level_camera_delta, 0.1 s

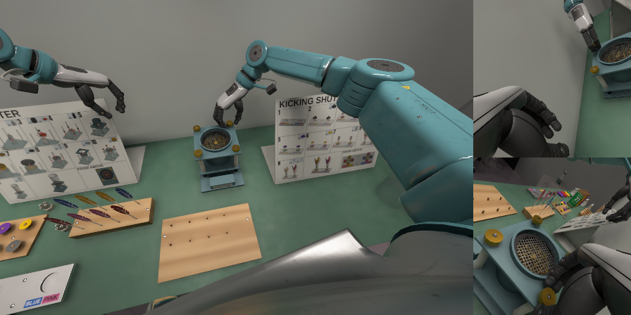R -25 380 447, 0 100 0, -94 0 -33, 30, tips 16 24 124, 21 69 125, 4 69 125. L -358 284 385, 0 100 0, -57 0 -82, 19, tips 15 -30 125, 21 -64 126, 4 -64 125. Base. Head -19 53. Camera 537, 0 80 60, 100 0 0

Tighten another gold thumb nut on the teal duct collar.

R500500500500500500491t500503500i500496500m500495500 L500500500500500500501t500500500i500500500m500500500 B500500500 E501500
